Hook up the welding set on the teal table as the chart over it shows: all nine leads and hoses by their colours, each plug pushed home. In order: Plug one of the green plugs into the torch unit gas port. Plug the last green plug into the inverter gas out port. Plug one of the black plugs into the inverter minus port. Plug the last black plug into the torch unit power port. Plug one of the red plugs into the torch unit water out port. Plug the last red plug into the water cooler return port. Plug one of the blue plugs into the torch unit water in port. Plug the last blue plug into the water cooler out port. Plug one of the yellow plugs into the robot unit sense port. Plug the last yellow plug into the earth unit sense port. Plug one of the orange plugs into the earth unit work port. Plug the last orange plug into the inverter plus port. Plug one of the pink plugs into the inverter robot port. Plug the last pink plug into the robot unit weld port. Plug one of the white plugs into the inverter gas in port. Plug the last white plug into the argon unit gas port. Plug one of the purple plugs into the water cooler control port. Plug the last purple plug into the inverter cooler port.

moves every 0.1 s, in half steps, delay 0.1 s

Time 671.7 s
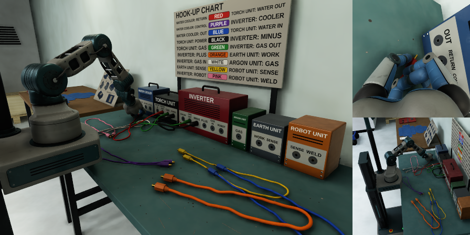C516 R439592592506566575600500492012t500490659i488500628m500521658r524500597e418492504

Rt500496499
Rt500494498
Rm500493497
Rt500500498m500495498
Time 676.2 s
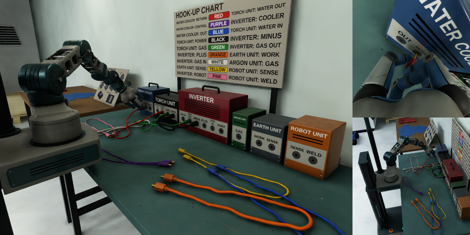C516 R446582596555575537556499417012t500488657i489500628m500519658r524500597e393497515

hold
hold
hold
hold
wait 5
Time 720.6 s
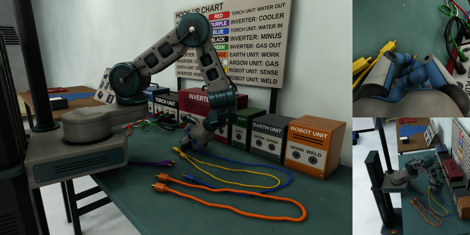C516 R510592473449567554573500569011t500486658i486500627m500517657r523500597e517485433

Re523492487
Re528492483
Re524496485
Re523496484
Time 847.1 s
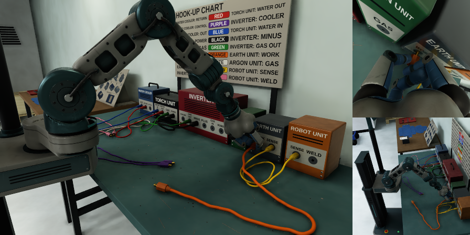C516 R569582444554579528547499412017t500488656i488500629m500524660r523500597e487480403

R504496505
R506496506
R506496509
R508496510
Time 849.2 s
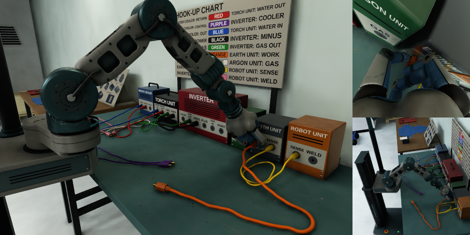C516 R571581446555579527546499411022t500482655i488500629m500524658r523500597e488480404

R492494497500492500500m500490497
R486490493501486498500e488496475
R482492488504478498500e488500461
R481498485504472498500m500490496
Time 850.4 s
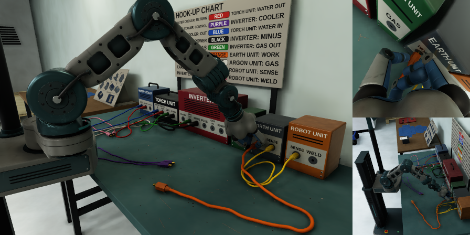C516 R568580443551577539562499421025t500483655i488500629m500526658r523500597e487481396

Rt500499501m500496500
Rt500497501
R499502497501498498500m500493497
R496508492505496496500m500492496
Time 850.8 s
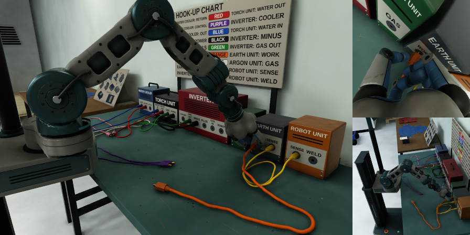C516 R568580443551577539562499421025t500481656i488500629m500525659r523500597e487481396

R494510491506496494500m500491496
Rm500492496
hold
Rm500499500
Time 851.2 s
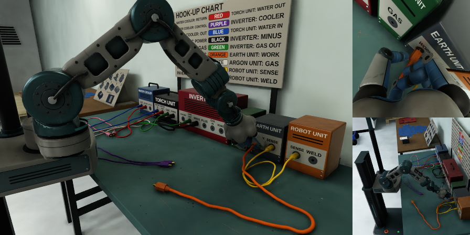C516 R567581441552574542563500423019t500480656i488500629m500518656r523500597e487482394

Rm500503502
Rm500506503
R498502506m500507503
R498504506502500501500m500508503
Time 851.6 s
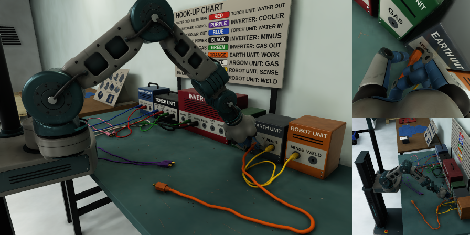C516 R567581442552574542563500423024t500480656i488500629m500523658r523500597e487482394

Rm500506502
Rm500502501
Rm500496499
Rm500490496
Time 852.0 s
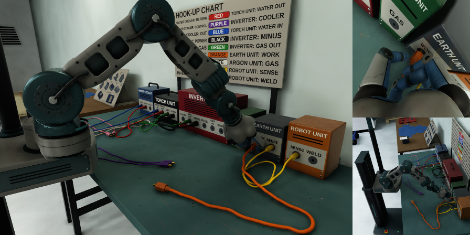C516 R567582442552574543563501423029t500480656i488500629m500528660r523500597e487482394

Rm500487495
Rm500487495
Rm500488495
Rt500504501m500493497
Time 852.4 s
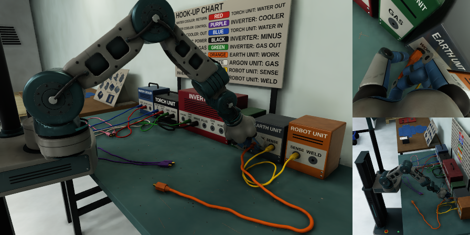C516 R567582442552574543563500423022t500480656i488500629m500521657r523500597e487482394

Rt500507501m500494500
Rt500506501m500489495
Rt500505500
Rt500506499
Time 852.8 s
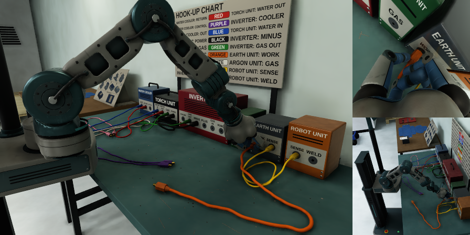C516 R567582442552574543563500422016t500484658i488500629m500519657r523500597e487482394

Rt500508498
Rt500509497
Rt500510495
Rt500509494
hold
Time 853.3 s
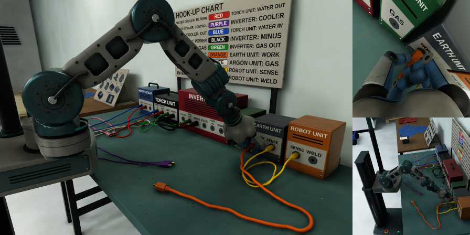C516 R567582442552574543563501423015t500487658i488500629m500521658r523500597e487482394

hold
hold
Rt500493500m500503500
Rt500492499m500505500
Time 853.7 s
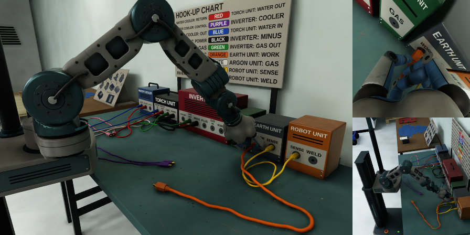C516 R567582442552574543563501422013t500489655i488500629m500520657r523500597e487482394

Rm500506500
Rt500493500m500505500
Rt500497501m500501500
Rt500500501m500496500
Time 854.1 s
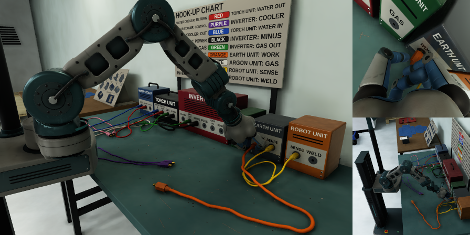C516 R567582442552574543563501423028t500480655i488500629m500527657r523500597e487482394

Rm500494500
Rm500495500
Rm500494500
Rm500493499
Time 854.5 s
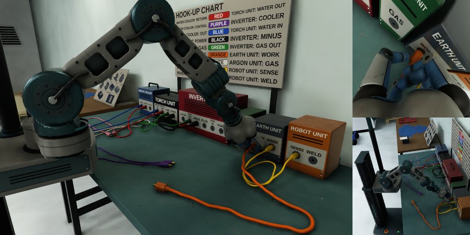C516 R567582442552574543563501423024t500481656i488500629m500524658r523500597e487482394

Rm500492498
Rm500492496
Rm500494496
Rm500498497
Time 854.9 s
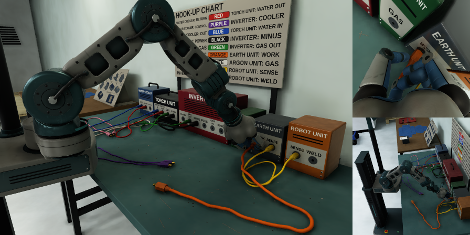C516 R567582442552574543563500422020t500481656i488500629m500521657r523500597e487482394

Rm500500498
Rm500501499
R496498502498500503500m500501499
R496496499495500504500m500500501
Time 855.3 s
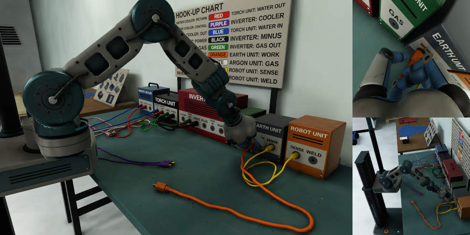C516 R567582442551575542563501423023t500481656i488500629m500524656r523500597e487482394

R494502498497498501500m500498501
R495508497502498497500m500495500
R497508498m500495500
Rm500494499
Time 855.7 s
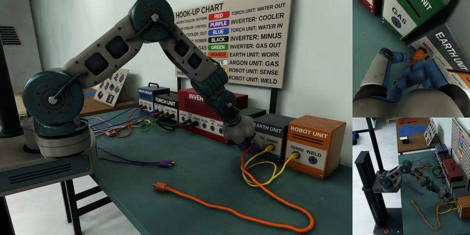C516 R566582442551575543564500423022t500481656i488500629m500522657r523500597e487482394

hold
Rm500497499
Rm500498498
Rt500505501m500495500
Rt500505502m500488495
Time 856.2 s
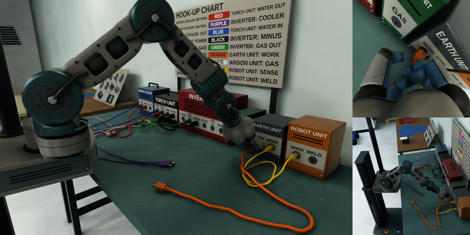C516 R566582442551574543564500423020t500482656i488500629m500521657r523500597e487482394

hold
hold
R501500503500500500500
R498500503
R498500503
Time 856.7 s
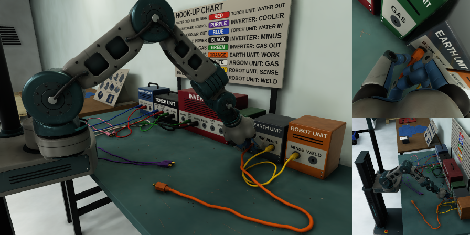C516 R566583441552574542564500423010t500486658i488500629m500516656r523500597e487482394

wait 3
Rt500492500m500505500
hold
Rm500505500
Rm500505500
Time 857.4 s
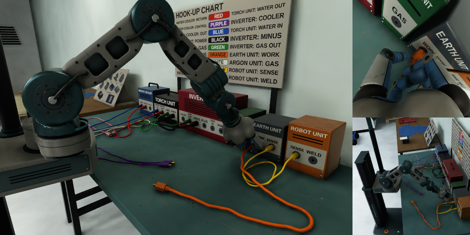C516 R566582442551575543564500423023t500479658i488500629m500521656r523500597e487482394

Rt500499500m500505499
Rm500504499
Rm500501499
Rm500498500
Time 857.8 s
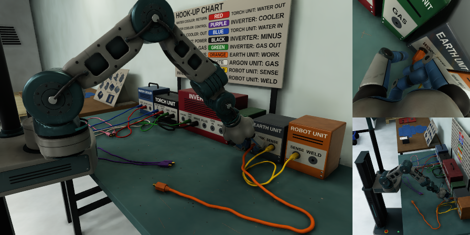C516 R566582442551574543564500423029t500478658i488500629m500526655r523500597e487482394

Rm500497500
Rm500496500
Rm500494500
hold
Rm500494500
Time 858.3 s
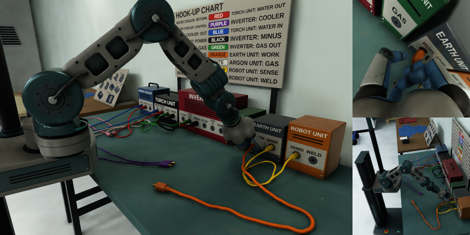C516 R566582442551574543564500423026t500478658i488500629m500523656r523500597e487482394

Rm500494499
R500496500499500502500
R501490498498500503500m500497498
Rm500502499
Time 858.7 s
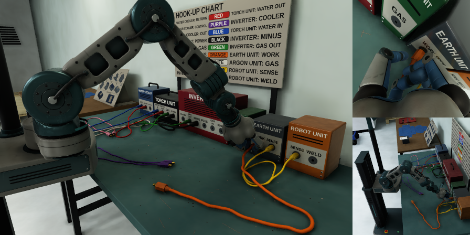C516 R566582441551575542564500423022t500478658i488500629m500519657r523500597e487481394

R502500497501500498500m500505500
R502508497502500497500m500505499
R501506496m500504500
Rm500500501
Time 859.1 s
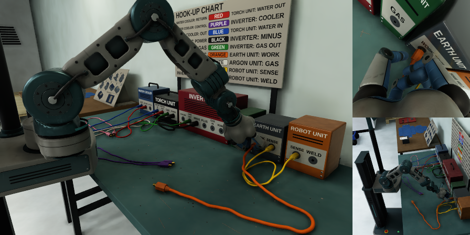C516 R566582441551575542564500423026t500478658i488500629m500523656r523500597e487482393

hold
hold
Rt500508500m500495501
Rm500491498
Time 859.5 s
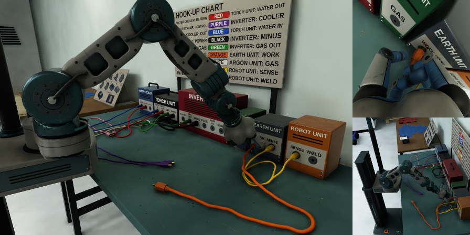C516 R566582441551574543564500423026t500478658i488500629m500523657r523500597e487482393

Rm500490497
Rm500488495
Rm500488494
Rm500488494
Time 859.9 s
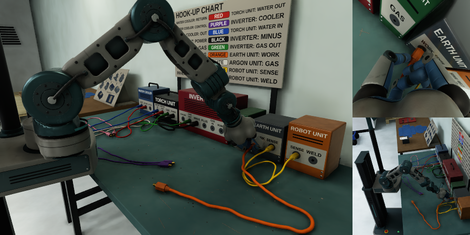C516 R566582441552574542564500423009t500486658i488500629m500514655r523500597e487482393

Rm500488493
Rt500502499m500489493
Rt500504498m500489493
Rt500505498
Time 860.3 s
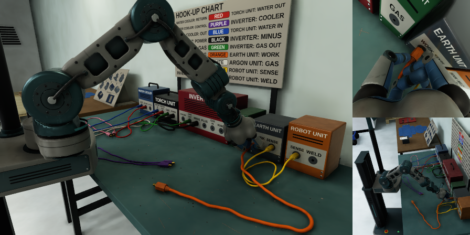C516 R567582440552574542563500423006t500485658i488500629m500510653r523500597e487482393

Rt500506497
Rt500507496
hold
R502498501
R508498498
R513496499
R515496503t500501500
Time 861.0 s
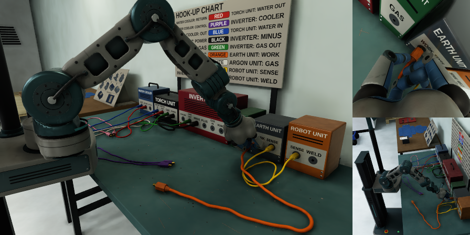C516 R567582440551575542564500423005t500485657i488500629m500509652r523500597e488482393

R514496507t500502500
R514498512t500504500
R515498513t500507499
R517496514t500510497
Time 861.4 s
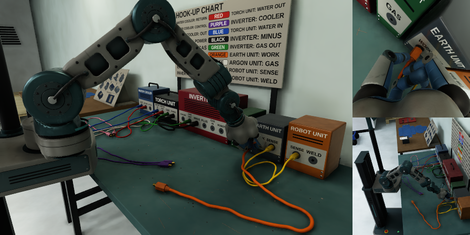C516 R568582440551575542564500423006t500483659i488500629m500508651r523500597e488482393

R519496515t500512495
R522496517
R524496518
hold
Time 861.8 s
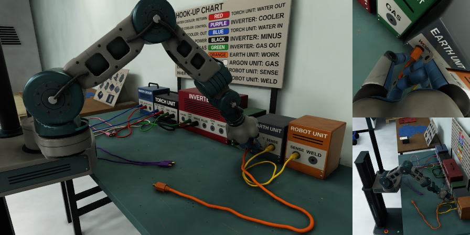C516 R568582440550576542564501423005t500485659i488500629m500509651r523500597e489483394

R521498519
Rt500501498
R515500513t500502497
R514500512t500504496
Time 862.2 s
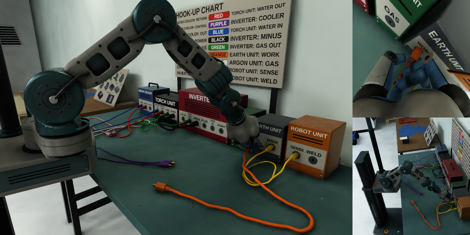C516 R569582441551575542564500423005t500484658i488500629m500508651r523500597e489483394

R507498504t500507495
R499498497t500510495
R498498496t500513495
hold
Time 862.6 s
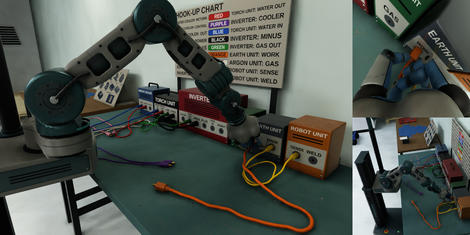C516 R569581441551575543564500423005t500484657i488500629m500508651r523500597e488482393

hold
R502500497
hold
Rt500493499m500505500
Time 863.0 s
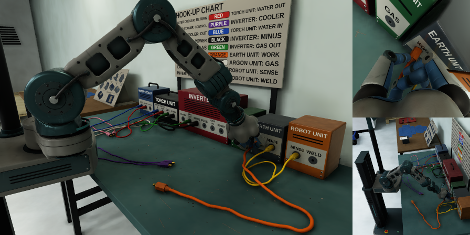C516 R569581441551574543564500423005t500485658i488500629m500509652r523500597e488482393

hold
Rt500493498
Rt500492499m500505499
R499500502t500497501m500510503
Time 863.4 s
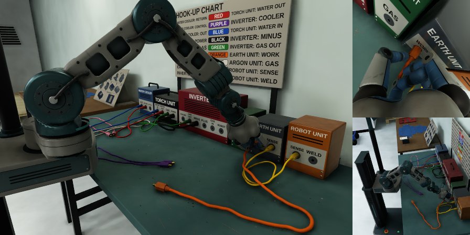C516 R569581440551574543564500423017t500478656i488500629m500514652r523500597e488482393

Rt500500501m500508504
Rt500503502m500503503
Rt500502501m500500502
Rm500500502
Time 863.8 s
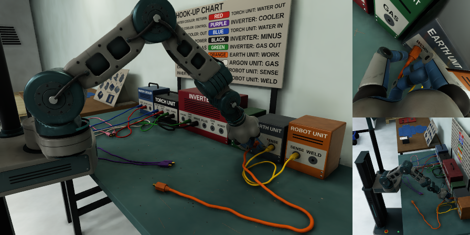C516 R569581440551574543564500423024t500477658i488500629m500521655r523500597e488482393

Rm500501502
hold
Rm500501501
hold
R498496499
R486480488
R471464475
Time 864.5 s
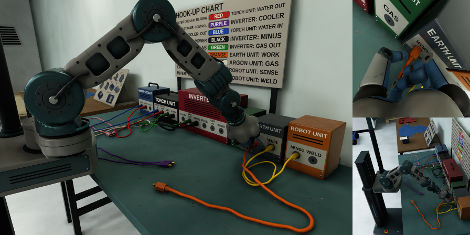C516 R569581440551574543564500423026t500477658i488500629m500522657r523500597e488482393

R455452460500494500500
R444452448500486500500
R435460435500476500500
R428468427500468500500e449484425
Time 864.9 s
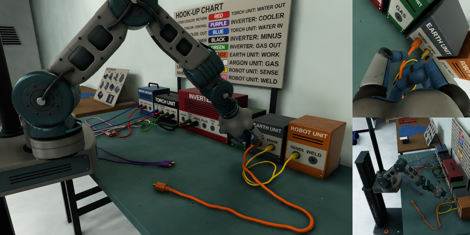C516 R557570429548574547570499429026t500477658i488500629m500522657r523500597e477473382

R427478426502458501500
R428484427502452501500
R434494429502446501500
R437498433502442501500
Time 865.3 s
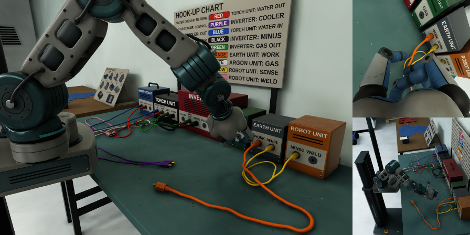C516 R544567416534574558586499450026t500477658i488500629m500522657r523500597e471472371

R440502435502438501500
R440506438502434501500
R444512443502430501500
R447514447502430501500
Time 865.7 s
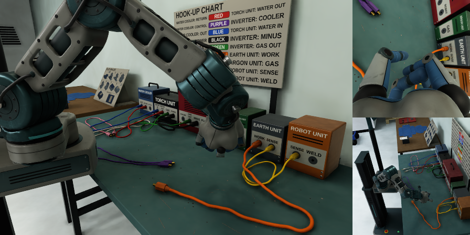C516 R529568402502574568600499498026t500477658i488500629m500522657r523500597e475480356

R450516452502432501500e551558471
R451518458501432503500
R455522463501434503500e562544498
R461522469501438503500e560526511
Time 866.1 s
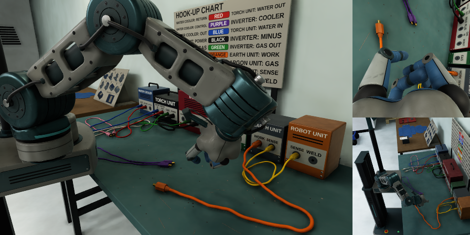C516 R519570393475573563592499538026t500477658i488500629m500522657r523500597e482488352

R465522476501442503500e550516522
R467522480499446502500e543512526
R470522487499450502500e529508529
R472524491499454502500e521508529
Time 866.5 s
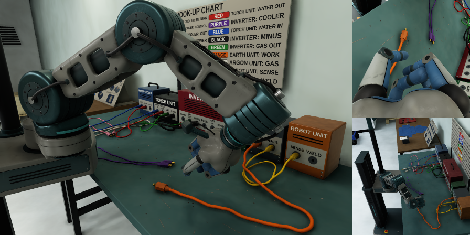C516 R511575388450572547568499573026t500477658i488500629m500522657r523500597e493492356

R476526496499464502500e512512522
R480524501499476502500
R487516501500488500500
hold
